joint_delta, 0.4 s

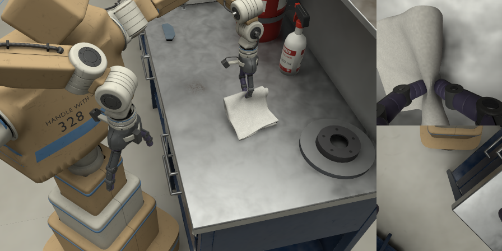R joints 160 0 -131 105 -30 57 111, 317 -85 1158, 0 0 -100, 0 100 0, 126, tips 0 -74 146, 0 74 147. L joints 129 71 -133 104 -72 12 77, 360 464 966, 12 -11 -99, -72 68 -16, 5, tips 0 2 145, 0 -19 146. Torso joints 523. Camera 707 -446 1883, -35 55 -76, 84 54 0

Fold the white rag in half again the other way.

R501500499498500502499500i500500500 L487646535509446444377495t500486492i500523490 T499
